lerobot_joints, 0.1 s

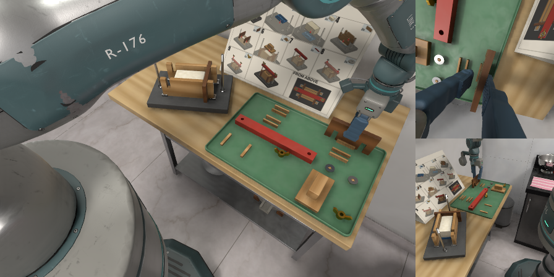R joints 38 75 56 0 50 64, 594 -444 867, 0 0 -100, 98 -22 0, 24. Torso joints 334. Camera 47 -293 1412, 53 29 -80, 43 -90 -5
{"j1.pos": 38.3, "j2.pos": 74.5, "j3.pos": 55.7, "j4.pos": 0.2, "j5.pos": 49.7, "j6.pos": 64.4, "grip.pos": 27, "t1.pos": 333.7}

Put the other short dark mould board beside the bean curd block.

{"j1.pos": 38.3, "j2.pos": 74.5, "j3.pos": 55.6, "j4.pos": 0.2, "j5.pos": 49.8, "j6.pos": 64.4, "grip.pos": 0, "t1.pos": 333.7}
